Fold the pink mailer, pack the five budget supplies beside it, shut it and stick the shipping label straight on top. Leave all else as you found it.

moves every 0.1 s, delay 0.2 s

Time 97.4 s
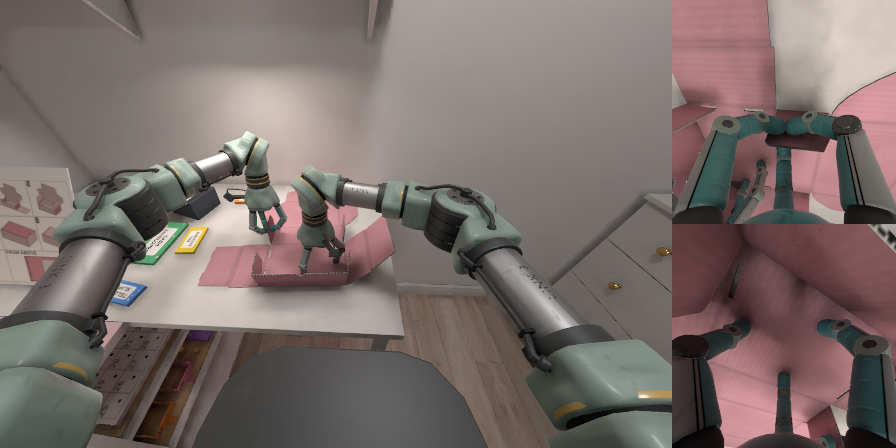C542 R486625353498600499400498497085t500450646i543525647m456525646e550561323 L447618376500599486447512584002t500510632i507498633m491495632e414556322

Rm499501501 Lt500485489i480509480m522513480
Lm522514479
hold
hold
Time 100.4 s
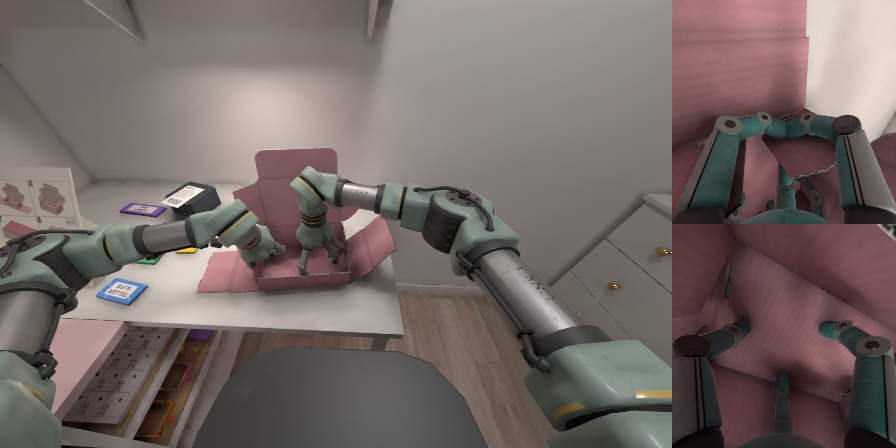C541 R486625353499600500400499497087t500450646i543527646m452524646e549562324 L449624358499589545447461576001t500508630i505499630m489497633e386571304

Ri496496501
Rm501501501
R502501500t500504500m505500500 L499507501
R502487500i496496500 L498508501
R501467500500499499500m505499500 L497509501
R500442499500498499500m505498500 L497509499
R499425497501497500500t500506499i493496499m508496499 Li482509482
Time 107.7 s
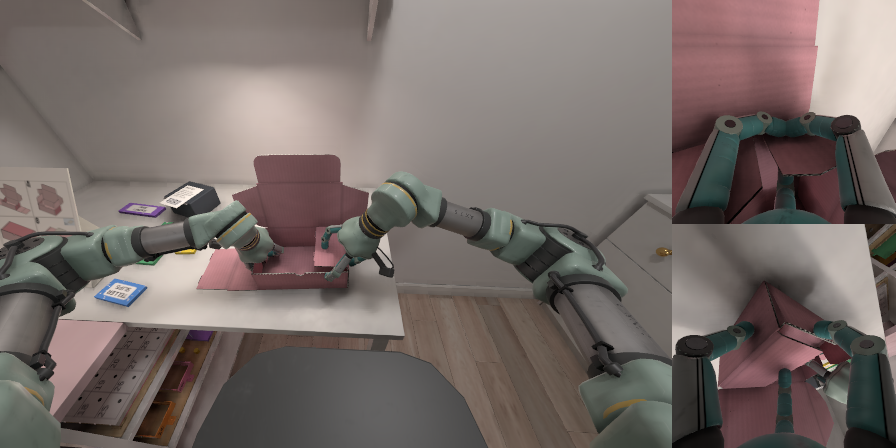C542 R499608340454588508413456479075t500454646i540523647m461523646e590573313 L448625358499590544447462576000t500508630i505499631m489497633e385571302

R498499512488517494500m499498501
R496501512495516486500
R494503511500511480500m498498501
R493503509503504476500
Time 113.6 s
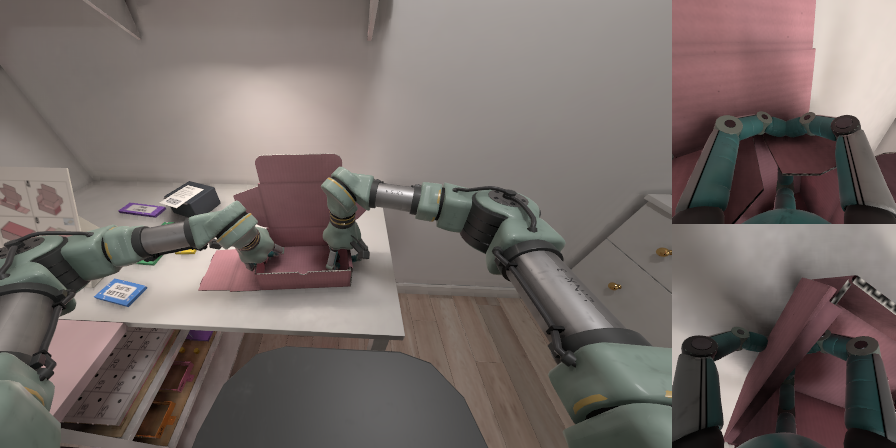C542 R503625352500600500400500496028t500472633i520512633m490511636e567561322 L448625357499590544448462576000t500508631i505499631m489496633e385571302

R503502498500500502500t500517492i483490488m518484481
R502503498500500505500t500521488i478487482m522481473
R501503499499500507500i485490487m518483479
R500503499499500508500t500517491i485492489m516486483
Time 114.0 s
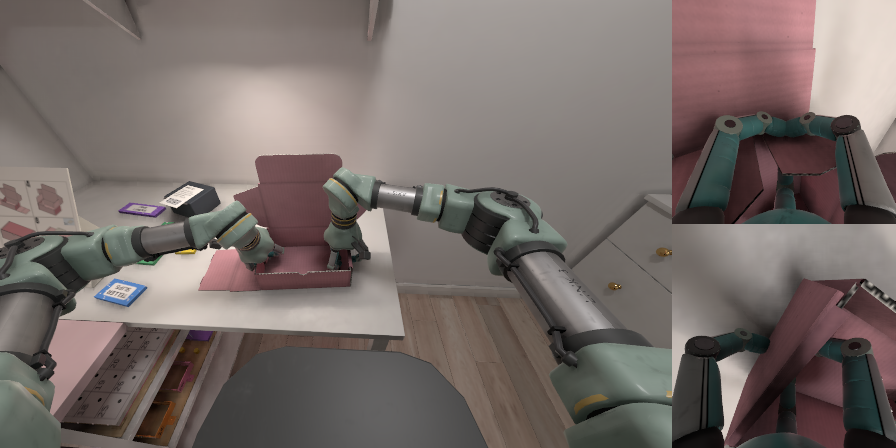C542 R503625352498600500400498497011t500478631i511506628m498506630e568563321 L448625357499590544448462576000t500508631i505499631m489496633e385571302

R500502499500500508500m515489486 L500501499
R499503499500499506500
R499504499i485493489
Rm515488484
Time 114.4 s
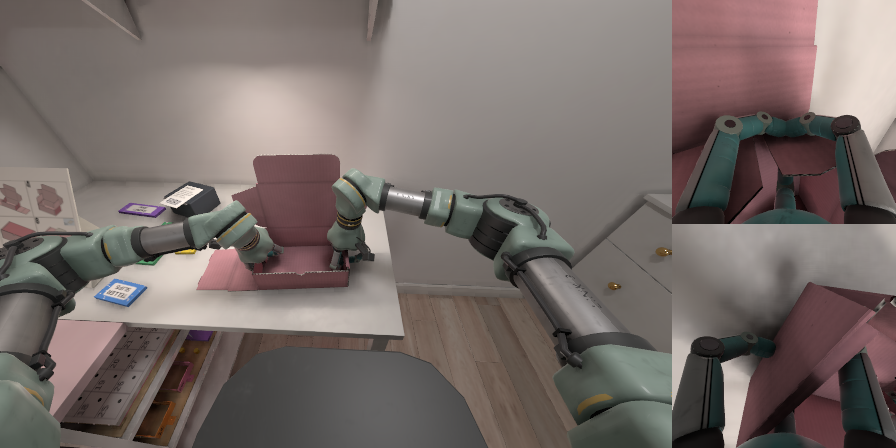C542 R503625352490600500401490497006t500482630i511504628m499503629e571565321 L448625358499590544447462576000t500508631i505499631m489496633e385571302

R499504499500500501500
hold
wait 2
R498501500500499494500t500508496i491496494m509493492
R498497500501499488500t500501500i499499500m501499500
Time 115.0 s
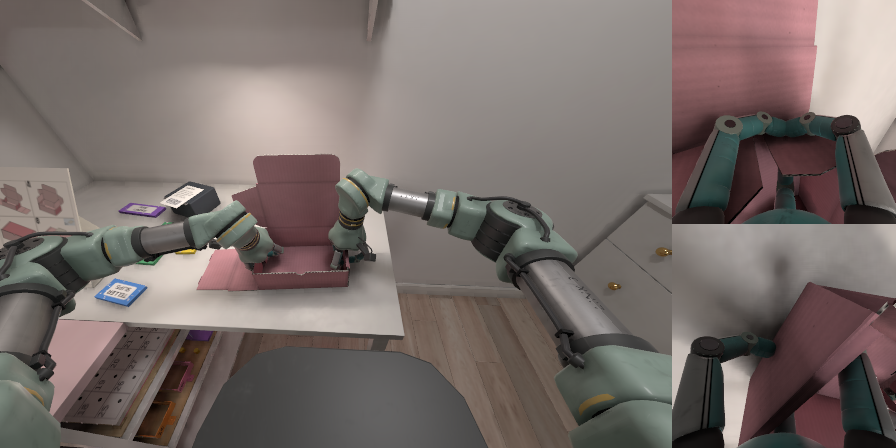C542 R503625352488599500401488497006t500482630i511505628m500503629e573566320 L448625358499590544447462576000t500508631i505499631m489496633e385571302

R498494500501499488500t500498500i501500500m499500500
R499490500t500497500i502502500m498502500
R501478499t500497499i503503500m497502499
R502466499t500494500i506505501m491505501
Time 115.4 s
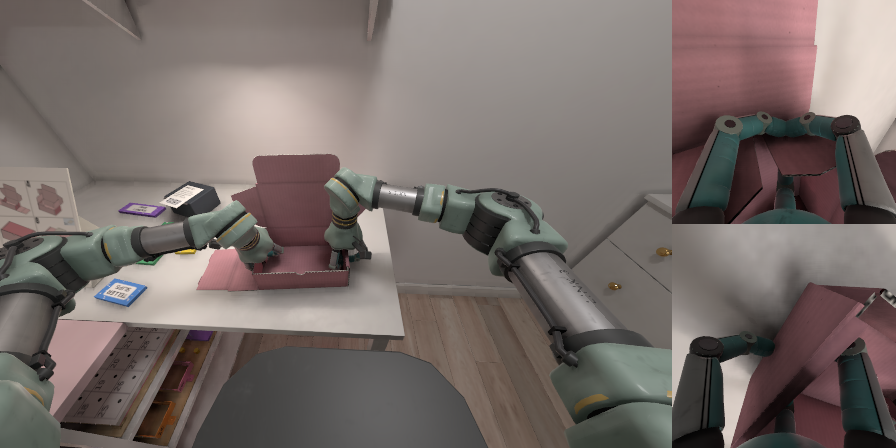C542 R503625352499600500400499496008t500479631i512504629m498503630e568562321 L448625357499590544447462576000t500508631i505499631m489496633e385571302

R502457499t500487502i510507502m480510502
R501456499t500492502i509507503m481509503
R500462498t500498501i507505502m486506502
R500470499t500503500i504503502m493503501
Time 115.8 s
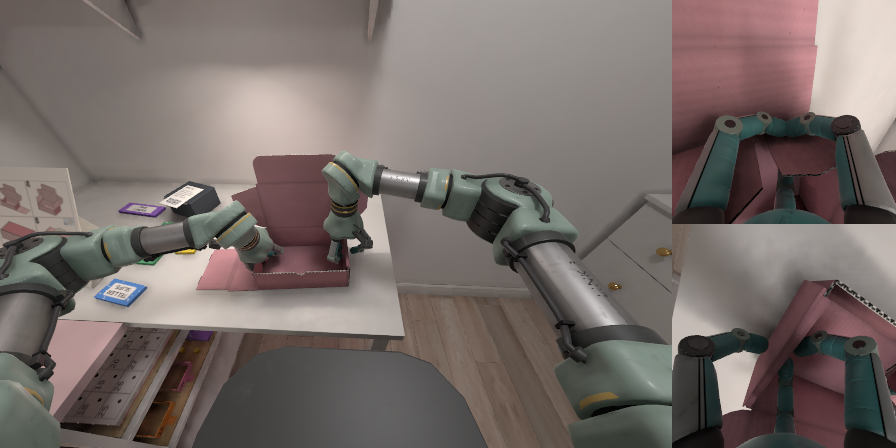C542 R503613352500600500400500496034t500468632i520511631m483511631e567553322 L448625357499590544447462576000t500508631i505499631m489496633e385571302

R500482499
hold
Rm499500500
hold
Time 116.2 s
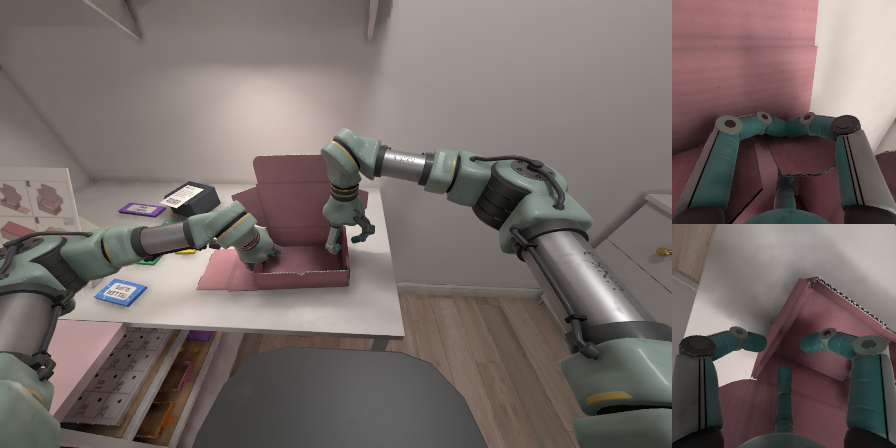C542 R503605352500600500400500496040t500471632i524514632m476514632e567548322 L448625357499590544447462576000t500508631i505499631m489496633e385571302

hold
hold
hold
R502499498
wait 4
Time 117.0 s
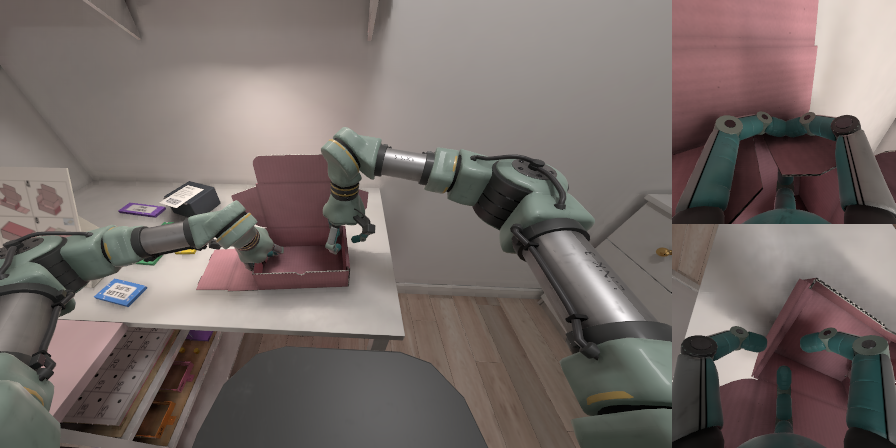C542 R503605351500600500400500496040t500471632i524514632m476514632e567548322 L448625357499590544447462576000t500508631i505499631m489496633e385571302

R499501499t500505500i496498500m504498500
R497502499
R497502499i496498500m504498500
Rt500503500i496497500m504498500
Ri496497500m504497500
R501499499t500503500i496497500m504497500
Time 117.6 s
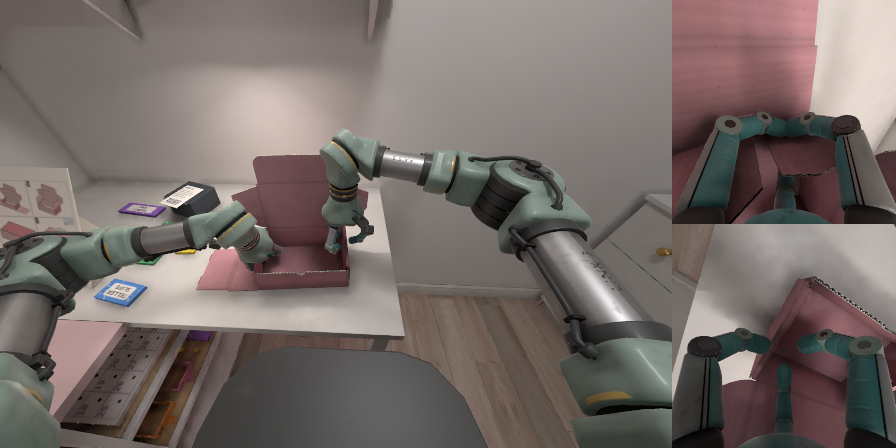C542 R502606351500600500400500496032t500476632i521512632m479512632e567549322 L448625357499590544447462576000t500508631i505499631m489496633e385571302

Rt500503500i496498500m504497500
Rt500504500i496498500m504498500
Rt500504500i496498500m504498500
Rt500504500i496498500m504498500
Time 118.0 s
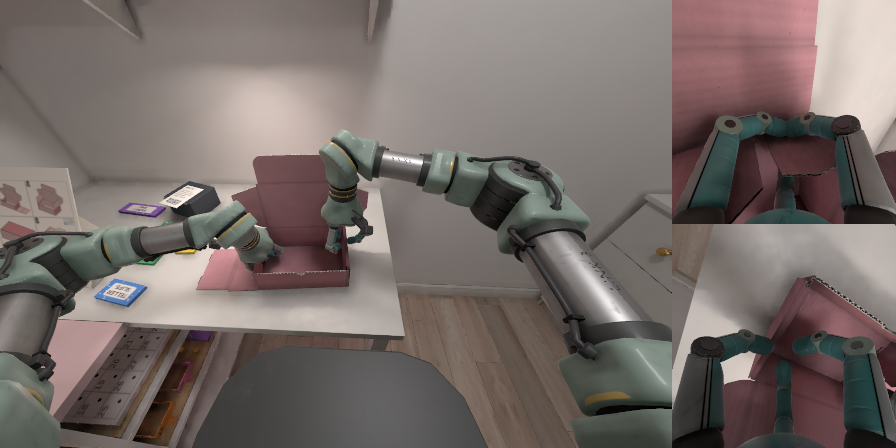C542 R502606351500600500400500496022t500479632i516509633m484509632e567549322 L448625357499590544447462576000t500508631i505499631m489496633e385571302

Rt500504500i496498500m504498500
R501499500t500504500i496498500m504498500
R502500501500499500500t500504500i496498500m504498500
R502501502t500504500i496497500m504497500
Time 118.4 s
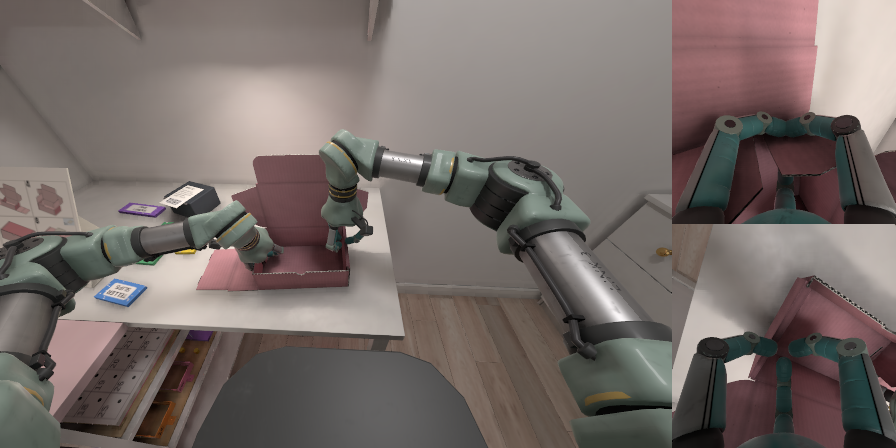C542 R502606351500600500400500496013t500484632i512507633m488507632e567549322 L448625357499590544447462576000t500508631i505499631m489496633e385571302

R502503501500499499500t500504500i496497500m504497500
R502505501t500504500i495497500m504497500
R501506500t500504500m504498500
R501506499t500505500
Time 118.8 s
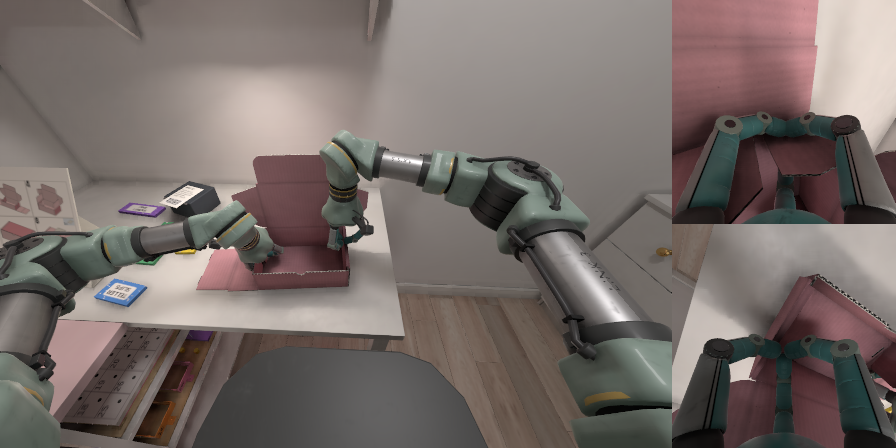C542 R503607352500600500400500495002t500489632i507504633m493504633e566549322 L448625357499590544447462576000t500508631i505499631m489496633e385571302

R501506498t500505500i497499499
R501507498t500502499i496498497m504498497
R501509498t500506495i489494491m511494491
R501511498t500511491i482489483m518490483
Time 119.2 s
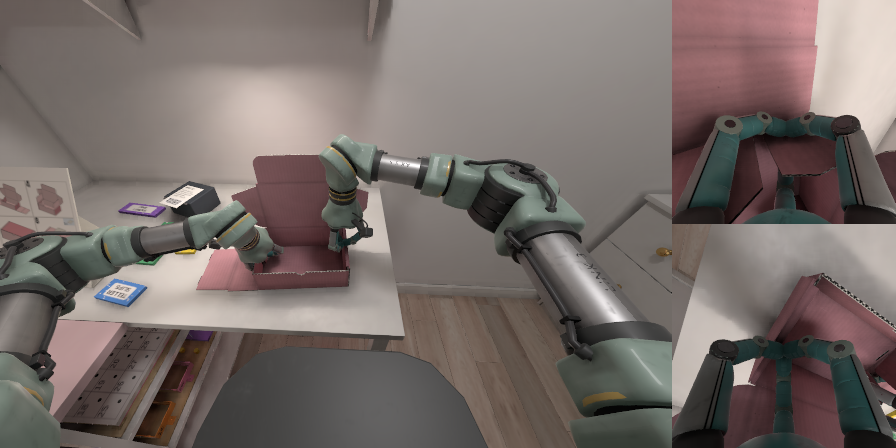C542 R503609353501600500400501495000t500493633i507504635m493504634e566550322 L448625357499590544447462576000t500508631i505499631m489496633e385571302

R501512498t500516488i476487476m524487476
R501513498m522487478
hold
hold
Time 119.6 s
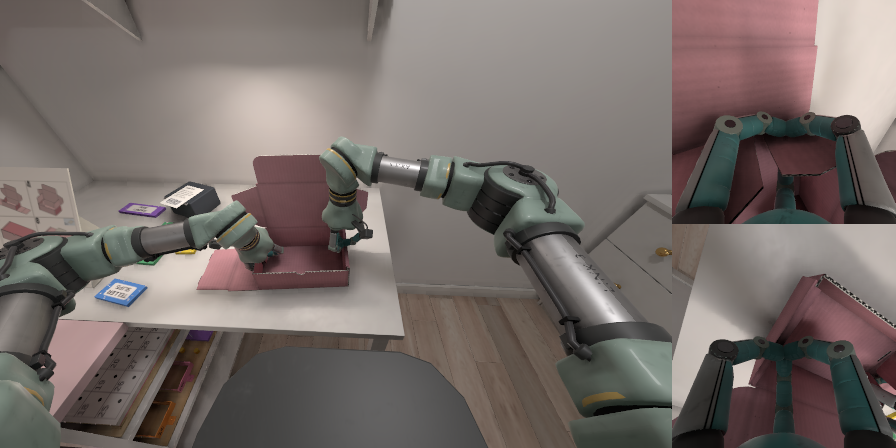C542 R503610353501600501400501495000t500493631i505503632m495503632e566551322 L448625358499590544447462576000t500508631i505499631m489496633e385571302

R500509498
R500506498
R500503498
R500500499
R500498499
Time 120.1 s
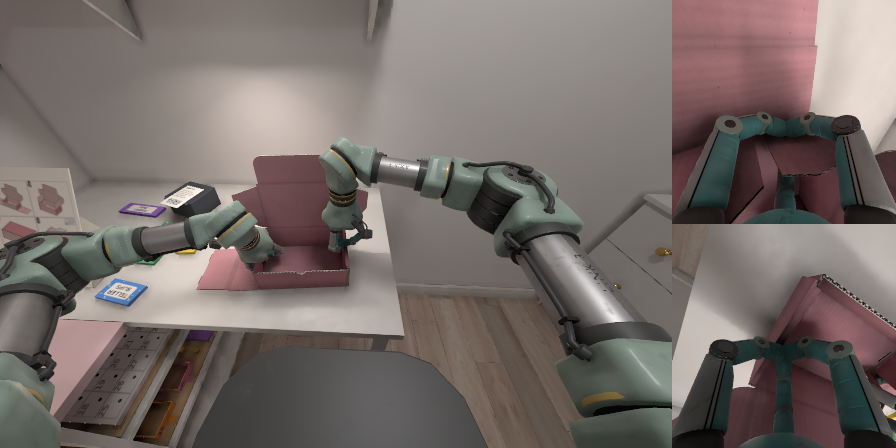C542 R503610353501600501400501495000t500493631i505503632m495503632e566551322 L448625358499590544447462576000t500508631i505499631m489496633e385571303

R498493499t500516488
R493482498
R488472498
R489475498
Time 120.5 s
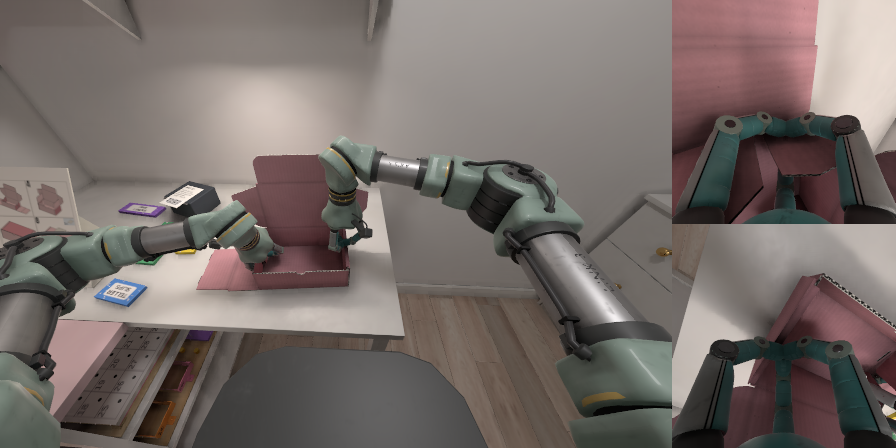C542 R503609353501600500400501495000t500493632i505502632m495502632e566550322 L448625358499590544447462576000t500508631i505499631m489496633e385571302

R493485498
hold
hold
hold
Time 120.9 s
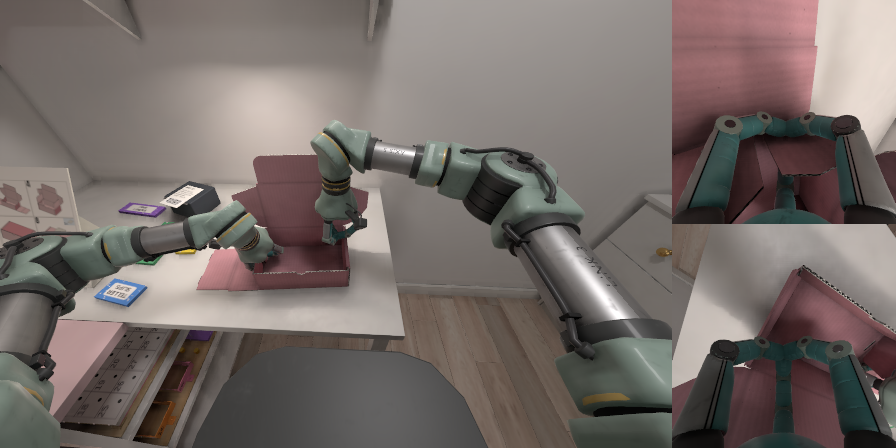C542 R499602352501600500400501495000t500493632i505502632m495502632e562545322 L448625357499590544447462576000t500508631i505499631m489496633e385571302

R498499499500488501500
R495499499500477501500t500509494i484491488m515492488
R493498499500468500500t500488509i506504506m494504506
R493498499500465500500t500472514i527516513m472517514
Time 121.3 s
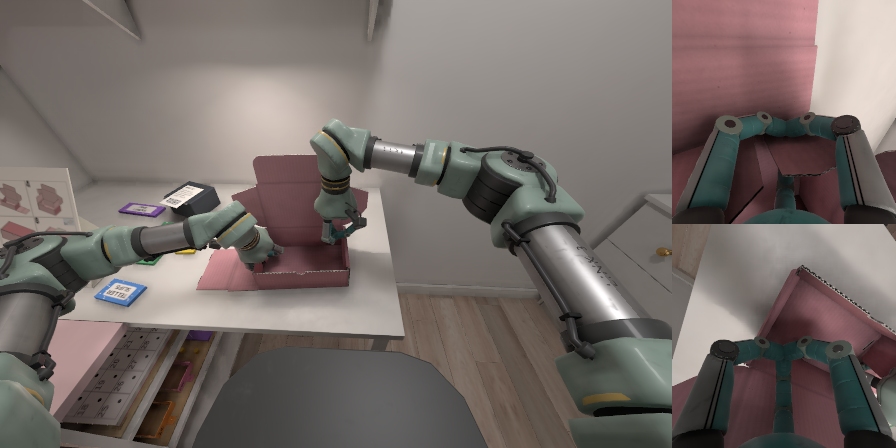C542 R499602352500600500400500493000t500493632i505502632m495502632e562545322 L448625357499590544447462576000t500508631i505499631m489496633e385571302

R493498498500465500500t500468513i532519512m467520513
R493498499500465500500t500474506i528516508
R492499499500466500500t500487502m486508502
R492501499500467500500
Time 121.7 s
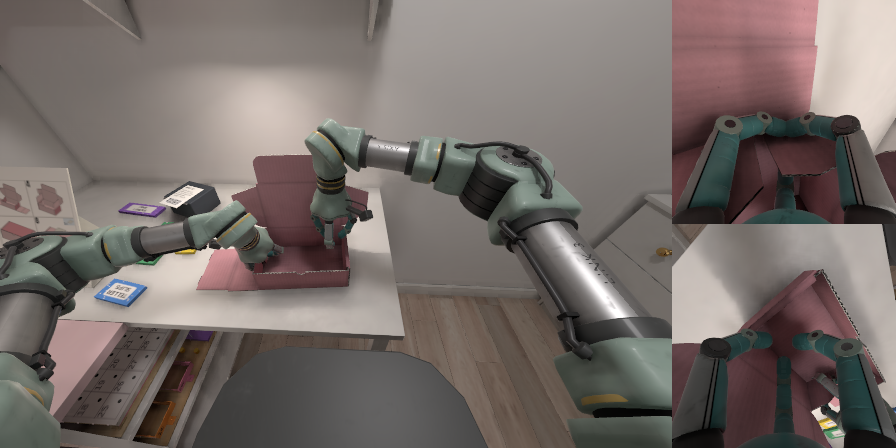C542 R496602352500600500410500456041t500470645i524513644m475514645e560543322 L448625357499590544447462576000t500508631i505499631m489496633e385571302

R492505498500468500500t500498500
R494510498500470500500t500498500
R495522498500476500500
R496533498500482501500
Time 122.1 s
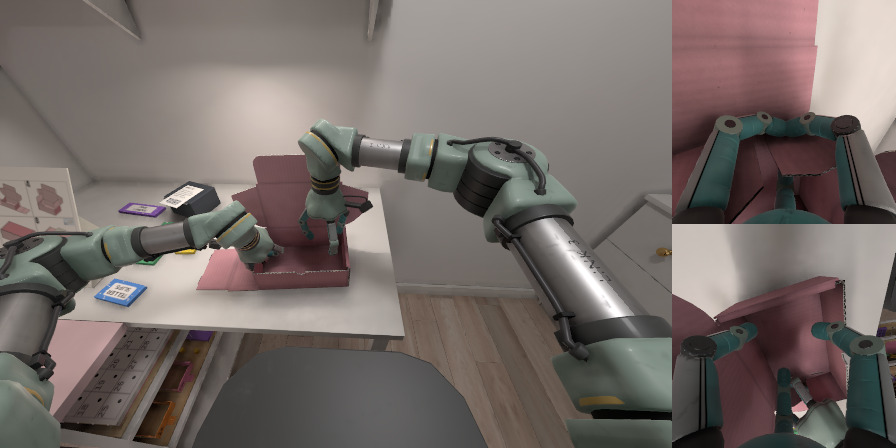C542 R493602352500600500434500425071t500457647i538522646m462522647e557541322 L448625357499590544447462576000t500508631i505499631m489496633e385571302

R498543499500490501500
R500545499
R500538499
R500529499
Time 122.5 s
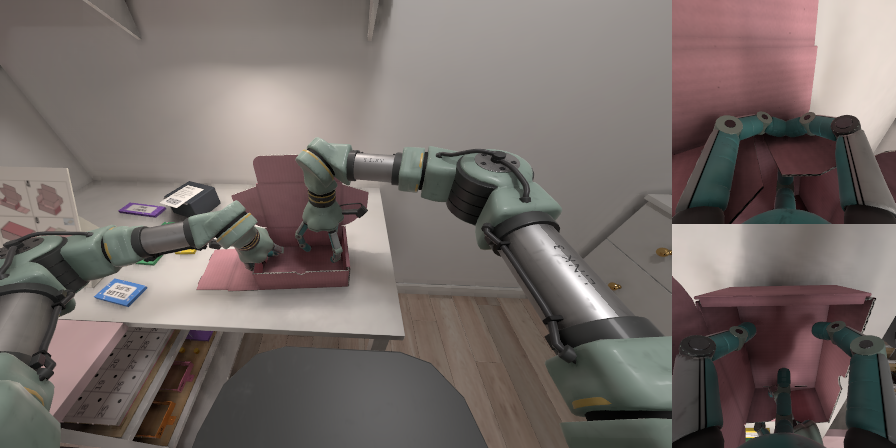C542 R492612352500600500454500411072t500456647i538522646m462522647e555547322 L448625357499590544447462576000t500508631i505499631m489496633e385571302

R500522499
R501519499
R501513499
hold
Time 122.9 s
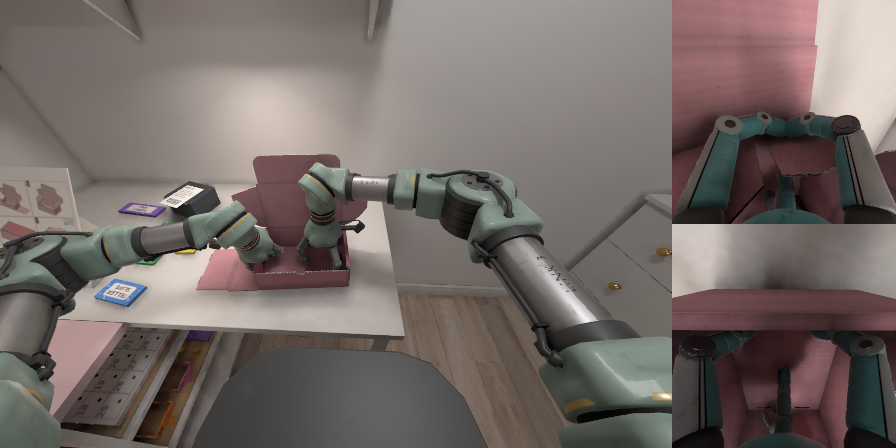C542 R491624352500600500455500411072t500456647i538522646m462522647e555554323 L448625357499590544447462576000t500508631i505499631m489496633e385571302

hold
Ri500501501
hold
Rm499500501
Rt500499500i499501502 L501500499t500489491i484507484m522510481
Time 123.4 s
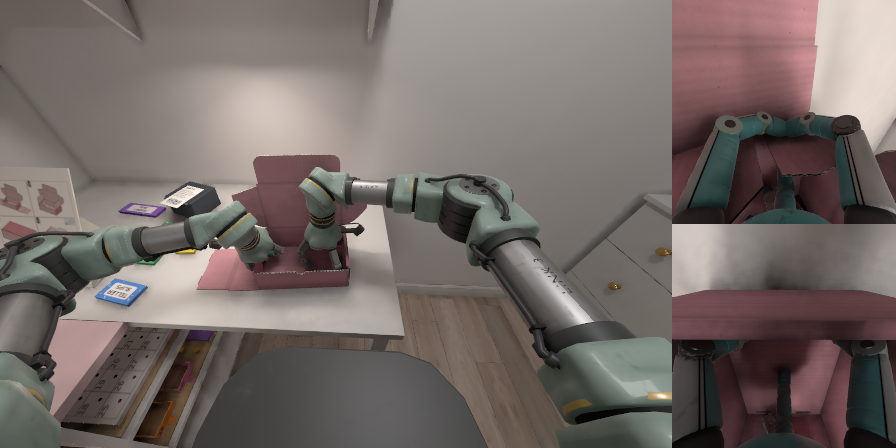C542 R491625353500600500455500411072t500456646i539522646m462522646e554556323 L448625358499590544447462576000t500508631i505499631m489496633e385571303

L500499499t500499496i496500493m510503490
L500498499t500511502i510492500m495495498
L501496499t500516504i516489502m490491500
L501489496m488490501
Rm499500502 L501479493t500508501i510494502m491494501
L501464489m497498500
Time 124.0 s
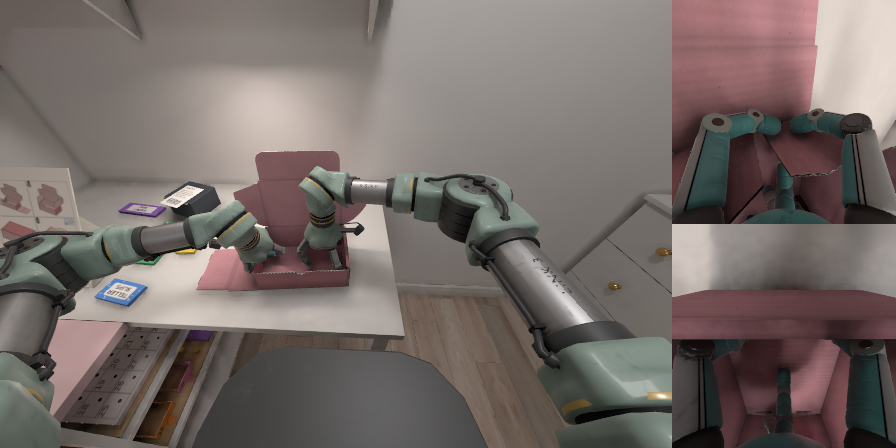C542 R491625352500600499455499411072t500456646i538522646m462522646e554556323 L448625358499590544447462576020t500520633i515492631m484491632e385571303

Rt500499501i499502502 L501448487i501499500
Rm498501501 L501438487
R502508499501500499500m498501501 L501434489
L502443492
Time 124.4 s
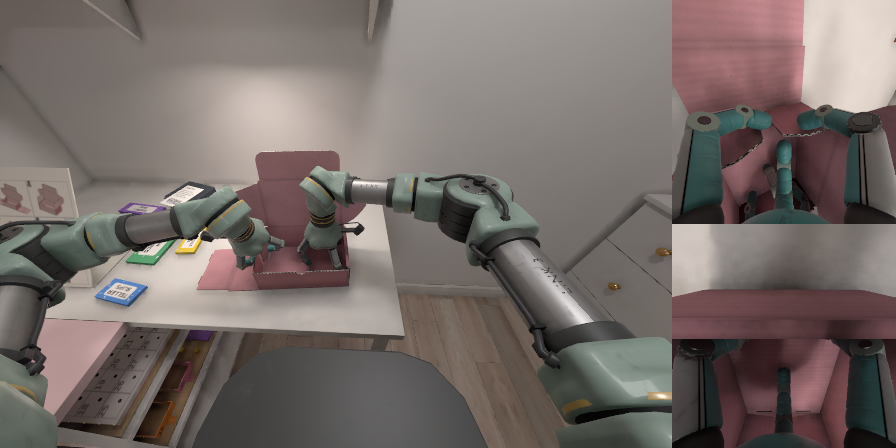C542 R491625352499600499455499411072t500456647i539522647m462522647e554556323 L448610354499590544447462576032t500524633i521488632m479488632e384562303

L502457494
Rm498501501 L502474496
Rt500500499i500502501 L501487497
Rm498501501
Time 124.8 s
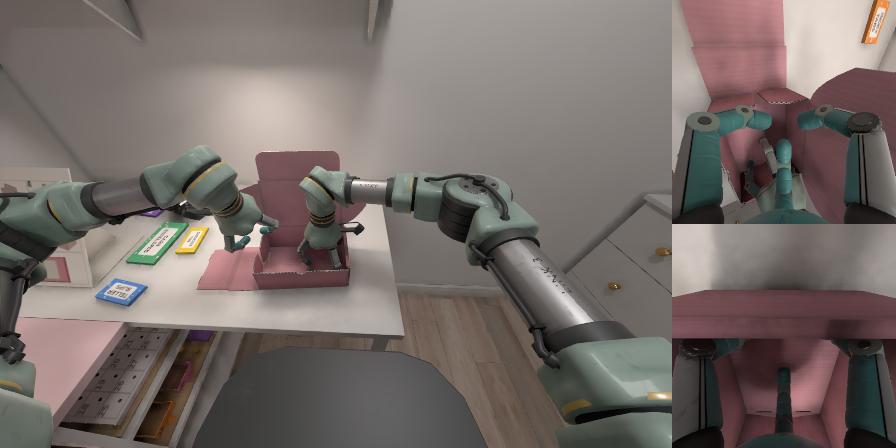C542 R491625353500600499455499411072t500456647i538522647m462522647e554556323 L448595352499590544447462576032t500524633i521488632m479488632e384554304

hold
Ri500502500
hold
L497500499499501500500t500504500i504498500m496498500
Rm497501501 L477506496493503498500t500508501i507496501m493496501
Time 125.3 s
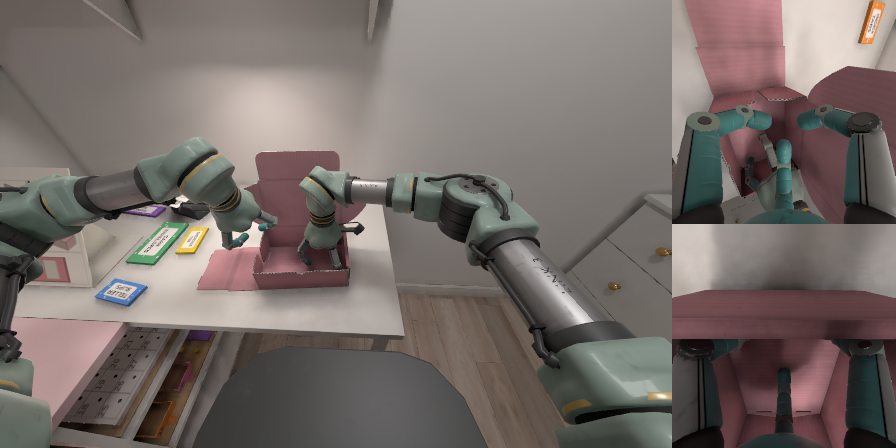C542 R491625353500600499455499411072t500456646i538522647m462522647e554556323 L448593351498590544447462576032t500524633i521488632m479488632e384552304

L454512493485505496500i507496501m493496501
Rm497500501 L436518490480506494500
L431520488478507493500
L432521486478507493500
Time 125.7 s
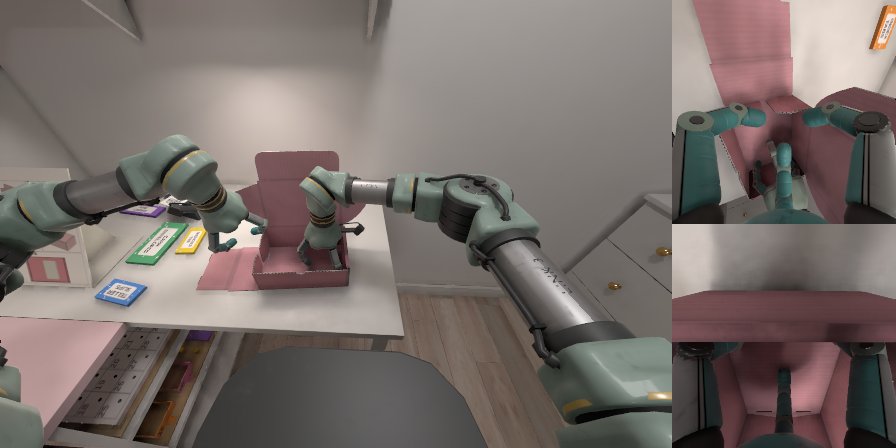C542 R491625353499600499455499411073t500456646i538522646m462522646e554556323 L437597349503595532450474583047t500532633i527485633m473484633e376554295

L436523486478507494500
L447531488482505495500
L461540492488504497500
Ri499502501 L478544496494502499500
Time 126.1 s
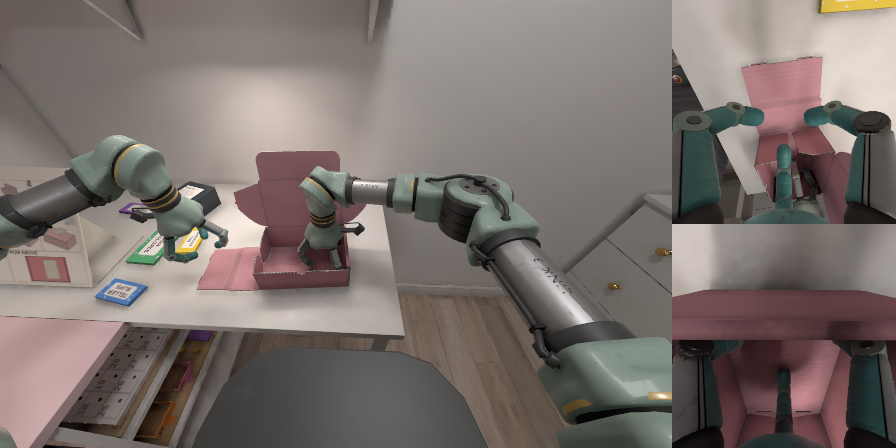C542 R491625353499600499455499411072t500456646i539522646m462522646e555556323 L417604344512599509455497589049t500532634i528484633m472484633e369556285

Ri499502501m496501501 L490542499497501500500
Rt500500501i499502502 L497531499
L499521499
L500510499
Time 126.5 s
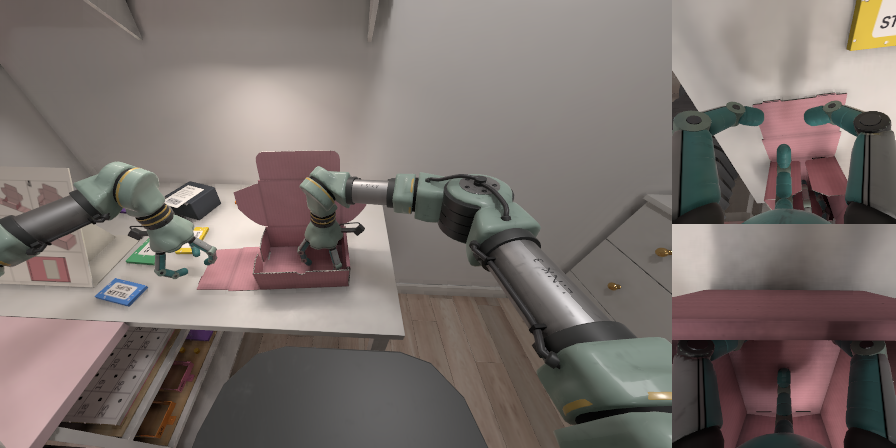C542 R491625353499600499455499411072t500456646i538522646m462522646e555556323 L409618343514599501457506590049t500532634i528484633m472484633e367560281

hold
hold
hold
hold
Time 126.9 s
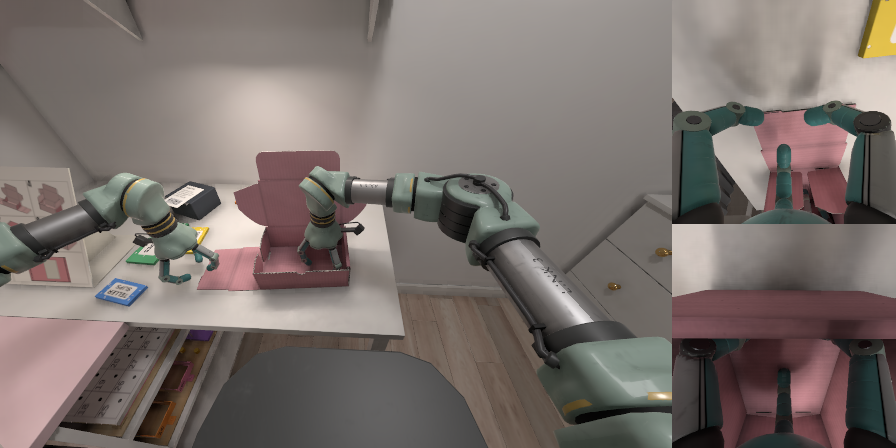C542 R491625353500600499455500411072t500456647i538522647m462522646e554556323 L409622343514599501457505590049t500532634i528484633m472484633e367562281

hold
Rm496500502 L500506499
Ri500502501 L499512498499501500500
L499516498497501500500
Rt500499499 L500515498
L501512499498500500500
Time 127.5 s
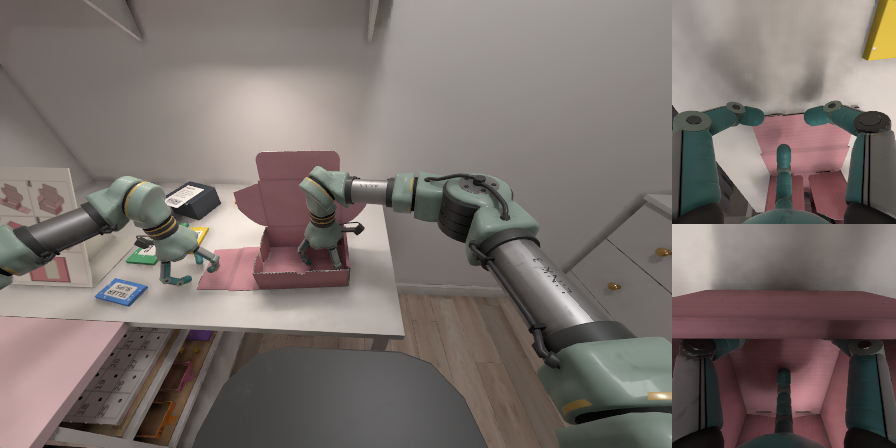C542 R491625353500600499455499411072t500456647i538522647m462522647e554556323 L409625342514599500458506590049t500532634i528484633m472484633e367563281

L502509499
L504505499
Rt500501501 L507503499
Ri501502501m496501501 L511503499
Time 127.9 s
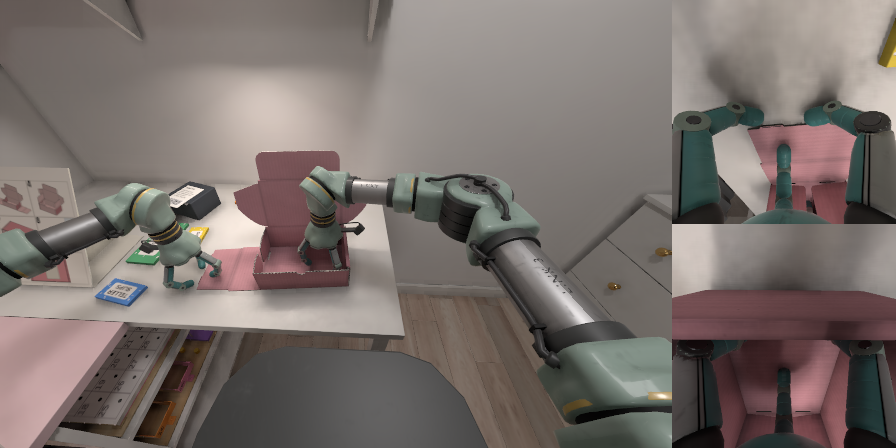C542 R491625353499600499455499411073t500455646i538522647m462522647e555556323 L409629342514599498458508590048t500532633i528484633m472484633e367565282

L512502499t500501501
L510502499500500500500i501498501
L509501499503501500500
Rm495501501 L509500499510501500500i501498502
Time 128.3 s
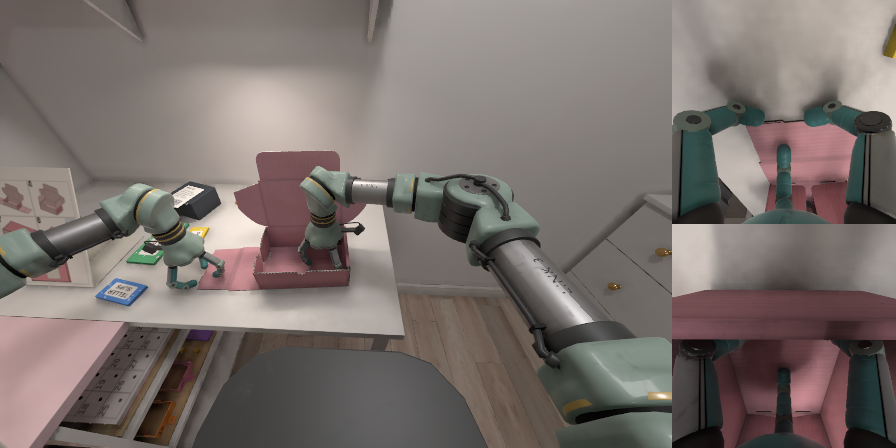C541 R492625353500600500455499411072t500456647i539522647m462522647e555556324 L411629342513599498457507590048t500533632i528485632m472484633e368565283

L508498499518502500500t500500502i501498502
Rt500500499m494502501 L507496498523502501500
Ri499502501 L507494499524502501500t500498500
Ri498502501m494503501 L507494500520500500500t500497500i501498503
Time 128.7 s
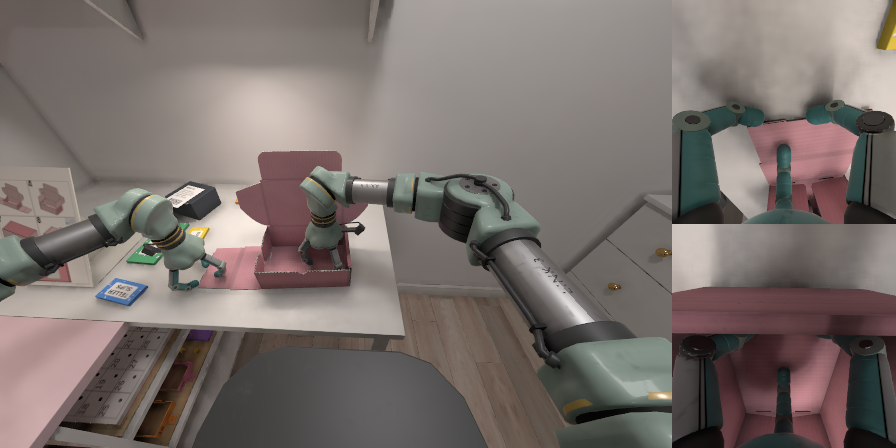C541 R492625353500600500455500411072t500456647i540522647m463521647e555556323 L412628342512598514457492590050t500535635i528484632m472484633e365565277

L507496501514498499500t500496499i501498503
Rm493503501 L506498501508498498500
Lt500495498m499500502
Rm493504501
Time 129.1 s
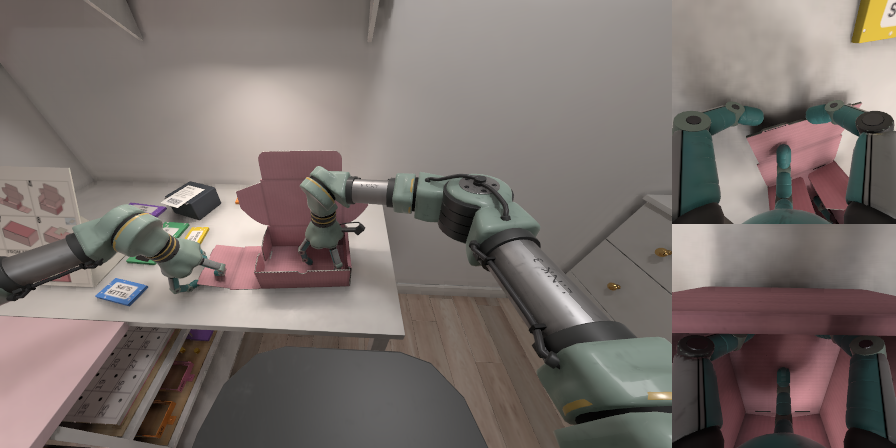C541 R492625353500600499455499411072t500456646i540522647m463521646e555556324 L413626343511594531455477586050t500535635i529483634m472484632e362565271

Ri498503500 Lt500495498i501498501
Lt500495497
Ri497503500 Li500499500
hold
Rt500500501i497502501m493504502 Lt500495497
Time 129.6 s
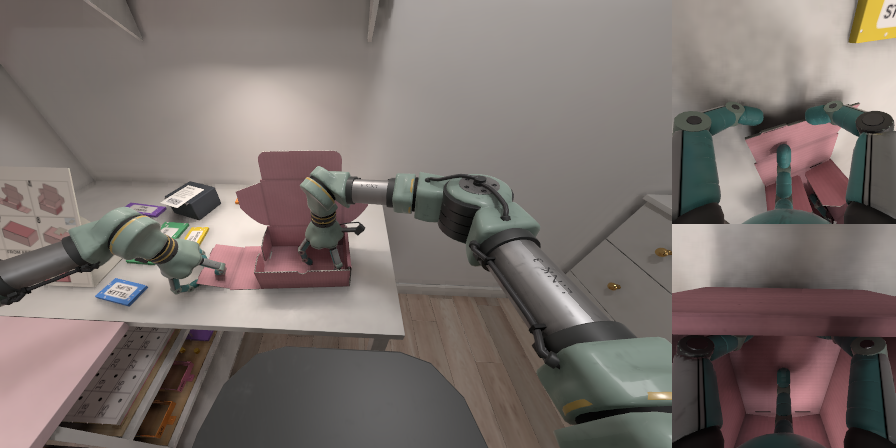C541 R492625353500600499455499411072t500456646i539522646m462521646e555556324 L413626343512594533454476585050t500534634i529483634m472484633e362565270

L505501501500498499500
Ri496502502m492505502 L507500504499493497500t500494497m499500502
Ri496502501 L509499506498487495500i501500500
L510499507498482494500
Ri496502501 L507499506498479493500i501500499
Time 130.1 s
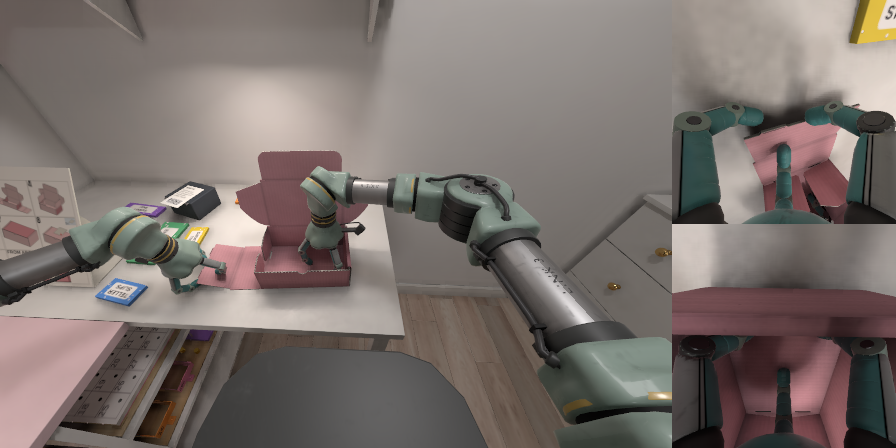C541 R492625353500600500455500411072t500456647i539522646m462521646e555556324 L413626344512594533451477584050t500533633i528483634m472484633e362565270

L501499505497478492500i500500499m501500499
Rt500499500 L497499504497477491500e501499502
Ri496502501m492505502 L497499503497476491500t500499501i499501500
Ri496502501 L498496502496477490500t500501501
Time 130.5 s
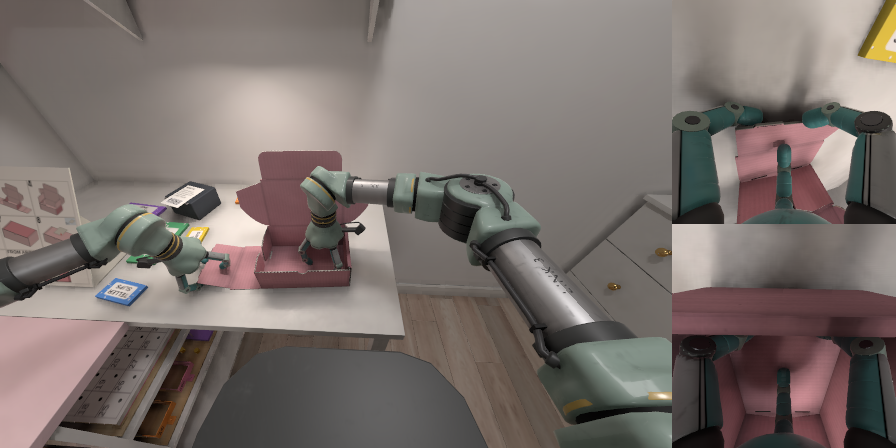C541 R492625353500600500455500411072t500456647i539522647m462521646e555556323 L414626346512594533431484571048t500530631i529483633m471483635e363567272

Rm492506502 L498493501494482488500t500503502
L498488501492488488500t500503501
Ri496501501 L499483501492494489500t500503501
Rm492506501 L507479502492507493500
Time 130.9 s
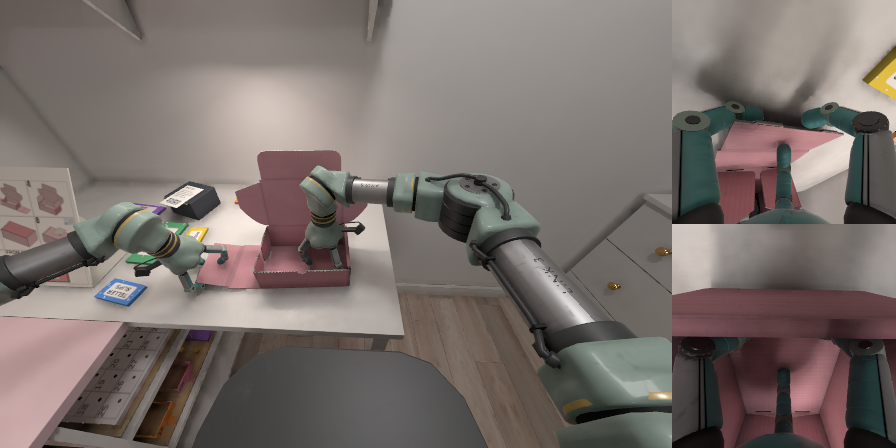C542 R492625353500600499455499411073t500455647i538523647m462522647e555555323 L413625346515594532414496551047t500530632i529484633m472484634e362566271

L518476504493523495500
Ri496501500 L526474506493536495500
L528472506493542493500
L523475505494535493500
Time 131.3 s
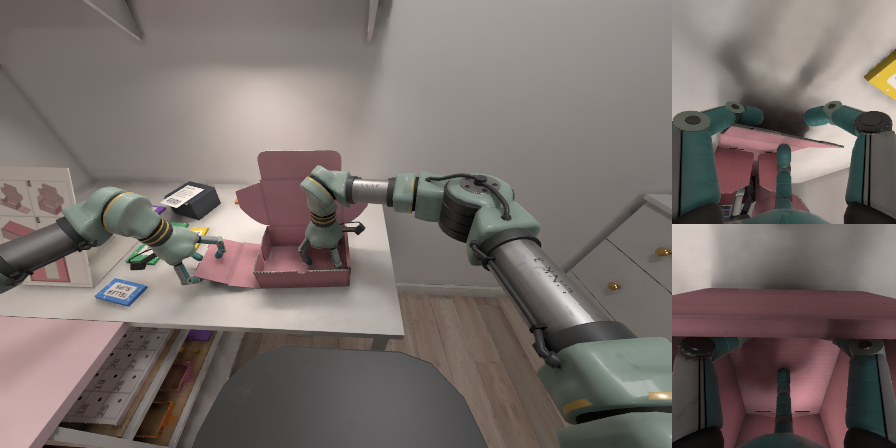C541 R492625353500600499455499411073t500455647i538523647m461522647e555555323 L415620347525594523416509554049t500532633i529484634m472484634e363565274

Ri497500500m495505501 L514482503496522495500
Rt500501500i498499501 Li498500499
Rm496505501
hold
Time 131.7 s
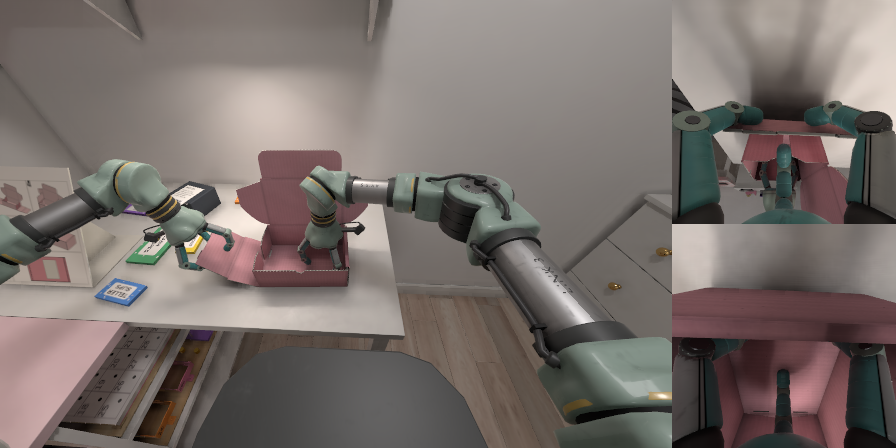C542 R491625353499600500455499411074t500455647i537524646m459522647e555556323 L423612348537593504445519582050t500533633i529483634m472484634e368563284

Ri499499501m497505502
Ri499498501 Li498501500
Rm498505502
Rm498505501 L503497500
Ri499498501 L512488504500503497500
Rm498506501 L523476508501506494500
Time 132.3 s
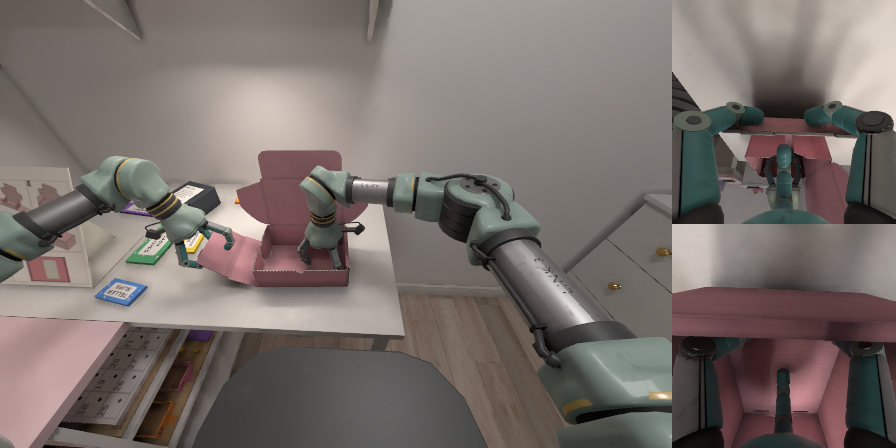C542 R491625353499600500454499411073t500456647i538523647m460522647e555556323 L423611348538593502447520583049t500533633i528484634m472484634e369563284

Rm499506501 L533468508501506491500i498500499
Rt500499500 L538466505501504491500
Ri500498501 L541470501500501491500
L543474500500500491500
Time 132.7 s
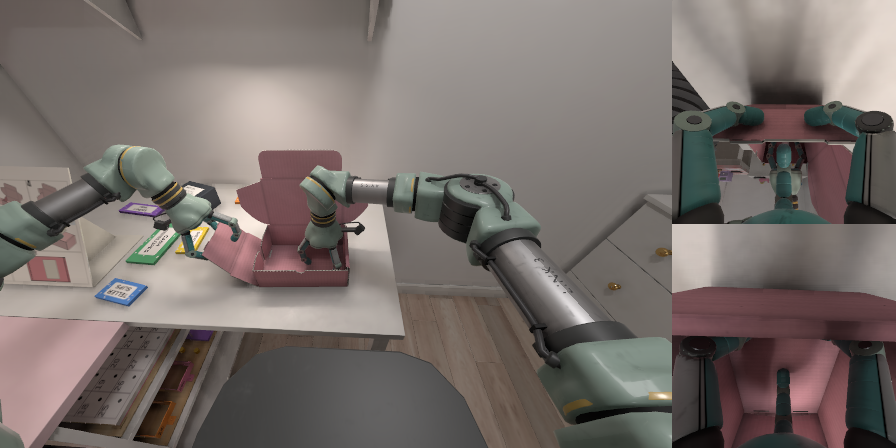C542 R491625353499600499454499411073t500456647i538523647m460522647e555556323 L430604350544590501453522586049t500533633i528484633m472484634e371562288

Rm500506501 L546480500500500491500
L547485500500500493500
Ri500497500 L544490499500500494500i499499500
Rm500506500 L538494499
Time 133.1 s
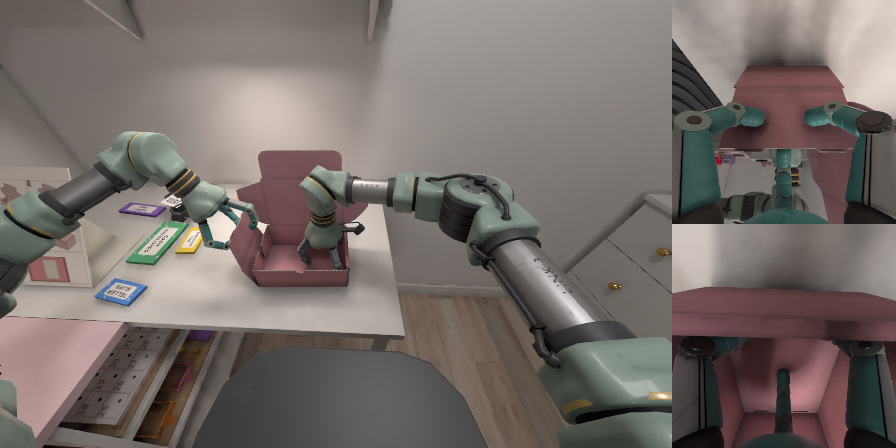C542 R491625353499600499454499411073t500455647i538523647m460522647e555556323 L447595350554584501456527586048t500533633i528484633m472484634e376562294

Rm501506500 L532501500500500499500i500499500
L528507500500500503500
Ri500497501 L525511500500500506500
Rt500501500 L522512500500500507500
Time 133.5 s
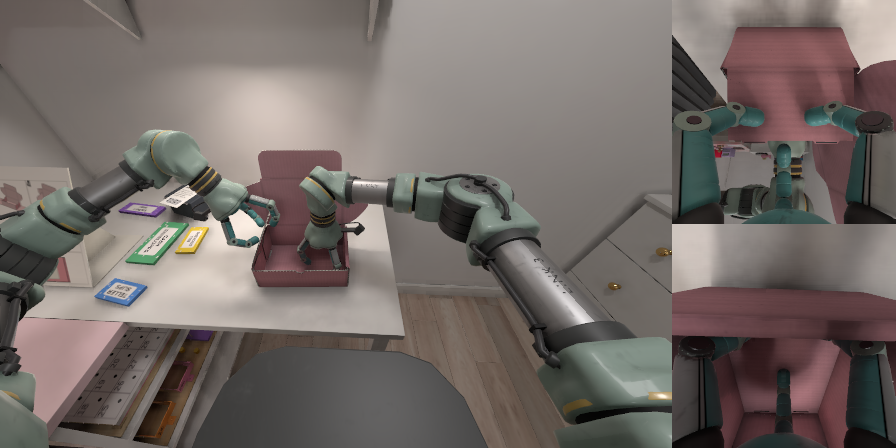C542 R491625353500600500454500411074t500455647i538523646m461523646e555556323 L458595351555583501457528586049t500533633i528484633m472484634e381564300

Rm501505501 L515509500
Rm502505501 L508505500500500503500
Rm502504501 L503501499
hold
